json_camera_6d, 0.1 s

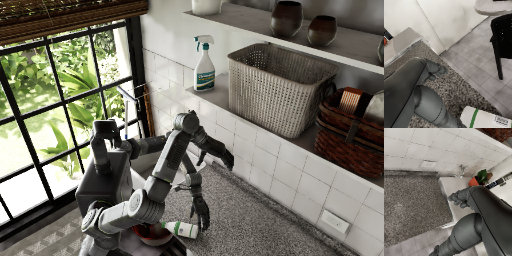R 84 136 1115, -1 82 58, 100 1 -1, 96, tips 15 -12 123, 21 106 124, 4 106 125, -13 107 122, -28 104 102. L 21 493 1524, -11 93 34, -45 -36 82, 96, tips 15 12 123, 21 -104 125, 4 -107 126, -13 -106 122, -27 -101 104. Camera 1412, 0 -82 -58
{"right": {"position": [0.084, 0.136, 1.115], "rotation": [0.016, -0.577, 0.817, 1.000, 0.014, -0.010], "gripper": 0.096, "thumb": [0.015, -0.012, 0.123], "index": [0.021, 0.106, 0.124], "middle": [0.004, 0.106, 0.125], "ring": [-0.013, 0.107, 0.122], "little": [-0.028, 0.104, 0.102]}, "left": {"position": [0.021, 0.493, 1.524], "rotation": [-0.888, 0.063, -0.455, -0.446, -0.355, 0.822], "gripper": 0.096, "thumb": [0.015, 0.012, 0.123], "index": [0.021, -0.104, 0.125], "middle": [0.004, -0.107, 0.126], "ring": [-0.013, -0.106, 0.122], "little": [-0.027, -0.101, 0.104]}}

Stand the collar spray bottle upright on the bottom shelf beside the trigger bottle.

{"right": {"position": [0.084, 0.135, 1.115], "rotation": [0.016, -0.577, 0.816, 1.000, 0.013, -0.010], "gripper": 0.096, "thumb": [0.015, -0.012, 0.123], "index": [0.021, 0.106, 0.124], "middle": [0.004, 0.106, 0.125], "ring": [-0.013, 0.107, 0.122], "little": [-0.028, 0.104, 0.102]}, "left": {"position": [-0.014, 0.476, 1.530], "rotation": [-0.981, 0.013, -0.195, -0.178, -0.477, 0.861], "gripper": 0.096, "thumb": [0.015, 0.012, 0.123], "index": [0.021, -0.106, 0.125], "middle": [0.004, -0.106, 0.125], "ring": [-0.013, -0.106, 0.122], "little": [-0.028, -0.104, 0.103]}}
